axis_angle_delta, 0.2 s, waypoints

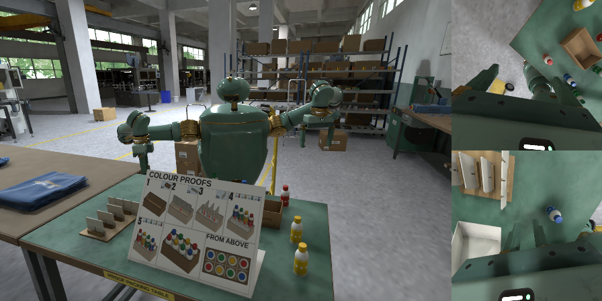R 325 -443 1043, -1 0 -100, -99 11 1, 25. L 447 274 1147, 0 0 -100, 0 -100 0, 110. Base. Camera 1319 -252 1432, -94 16 -31, 17 99 -1

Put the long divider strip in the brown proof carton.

right position: 1.1 -3.3 -1.3; rotation: -0.02 -0.05 -1.00 8.5
left position: 0.0 0.0 0.0
